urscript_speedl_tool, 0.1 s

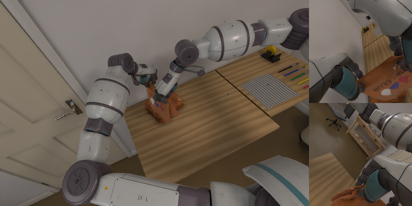R -40 600 513, -11 98 16, -81 0 -58, 0, tips 15 49 152, 30 67 154, 5 71 155. L -131 598 634, -13 98 15, -76 0 -65, 1, tips 25 -51 150, 31 -74 154, 5 -70 153. Base. Camera 1734, -13 77 63, 99 16 0

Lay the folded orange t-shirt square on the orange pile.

speedl(in_tool([-0.094, 0.110, 0.026, 0.00, 0.00, 0.00]), a=5) # right
rq_move(255) # right
set_thumb([0.000, 0.000, 0.000]) # right
set_index([0.000, 0.000, 0.000]) # right
set_middle([0.000, 0.000, 0.000]) # right
speedl(in_tool([-0.096, 0.099, 0.031, -0.02, -0.09, 0.03]), a=5) # left
rq_move(255) # left
set_thumb([0.000, 0.000, 0.000]) # left
set_index([0.000, 0.000, 0.000]) # left
set_middle([0.000, 0.000, 0.000]) # left
set_base([0.000, 0.000, 0.00])
